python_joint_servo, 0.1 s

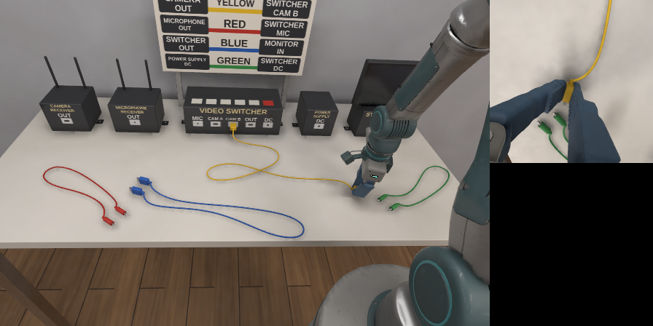R joints -15 25 133 -4 17 106, 427 97 20, 9 0 -100, 99 5 9, 11. Torso joints 123. Base. Camera -233 268 637, 71 19 -68, 30 -95 5
arm.servo_j([-0.253, 0.433, 2.322, -0.073, 0.295, 1.845])
arm.gripper.move(0.011)
torso.move(0.123)
base.move(0.000, 0.000, 0.000)

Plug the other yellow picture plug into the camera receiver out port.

arm.servo_j([-0.262, 0.388, 2.309, -0.058, 0.354, 1.813])
arm.gripper.move(0.007)
